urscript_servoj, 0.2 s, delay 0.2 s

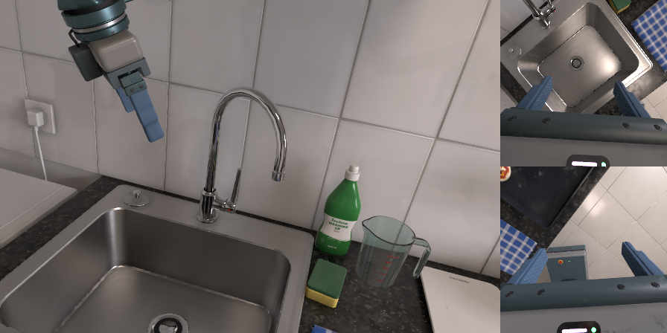R joints 48 0 68 0 -116 0, 726 -240 1084, 0 0 -100, 0 -100 0, 110. L joints 7 78 133 68 -88 -137, 454 428 1221, 39 6 -92, 3 -100 -5, 90. Torso joints 915. Camera 311 -63 1411, 51 74 -45, 85 -50 14
servoj([0.8405, 0.0015, 1.1802, 0.0005, -2.0174, -0.0008]) # right
rq_move(0) # right
servoj([0.1197, 1.3688, 2.3229, 1.1919, -1.5382, -2.3937]) # left
rq_move(46) # left
set_torso([0.915])

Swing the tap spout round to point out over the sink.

servoj([0.8398, 0.0007, 1.1777, -0.0002, -2.0156, -0.0004]) # right
servoj([0.1985, 1.1229, 2.2560, 0.9955, -1.6806, -2.4260]) # left
